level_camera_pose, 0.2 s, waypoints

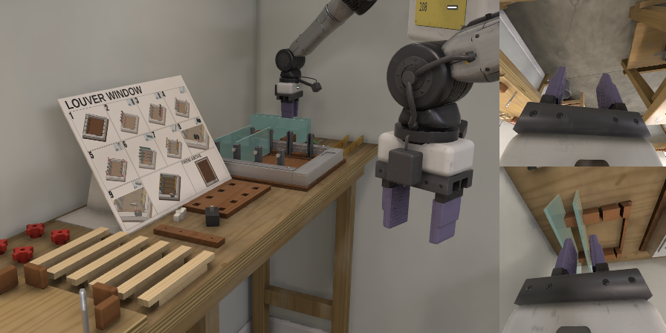R 130 357 1832, 1 100 0, -47 0 -88, 24. L 199 253 626, 0 100 -1, 66 -1 -75, 52. Base. Camera 453, 0 28 96, 100 0 0
R532589708501600500453500412024 L550563407500600499566499425052 B500500500

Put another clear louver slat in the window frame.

R532595708501600500453500412024
